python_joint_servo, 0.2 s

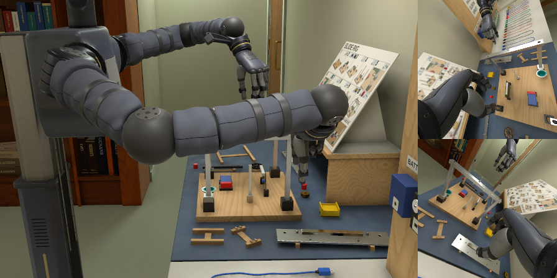R joints 70 53 -62 71 119 -83 -74, 568 -281 1023, 1 17 -99, 4 98 17, 41, tips 15 8 125, 15 85 126, 6 43 74, -10 40 66, -22 39 59. L joints 100 46 -89 111 94 -58 9, 499 80 1111, 0 -1 -100, -53 85 -1, 37, tips 15 -20 125, 24 -72 125, 6 -73 125, -10 -40 66, -21 -39 59. Torso joints 733. Base. Camera 362 -1112 1362, 1 95 -30, 100 -2 -2
right.servo_j([1.214, 0.918, -1.083, 1.240, 2.083, -1.441, -1.287])
right.gripper.move(0.041)
right.move_thumb(0.015, 0.008, 0.125)
right.move_index(0.015, 0.085, 0.126)
right.move_middle(0.006, 0.043, 0.074)
right.move_ring(-0.010, 0.040, 0.066)
right.move_little(-0.022, 0.039, 0.059)
left.servo_j([1.740, 0.808, -1.554, 1.938, 1.642, -1.012, 0.152])
left.gripper.move(0.037)
left.move_thumb(0.015, -0.020, 0.125)
left.move_index(0.024, -0.072, 0.125)
left.move_middle(0.006, -0.073, 0.125)
left.move_ring(-0.010, -0.040, 0.066)
left.move_little(-0.021, -0.039, 0.059)
torso.move(0.733)
base.move(0.000, 0.000, 0.000)

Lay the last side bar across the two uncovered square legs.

right.move_thumb(0.015, 0.009, 0.125)
right.move_index(0.015, 0.086, 0.126)
right.move_little(-0.021, 0.039, 0.059)
left.servo_j([1.773, 0.884, -1.596, 1.959, 1.596, -1.015, 0.248])
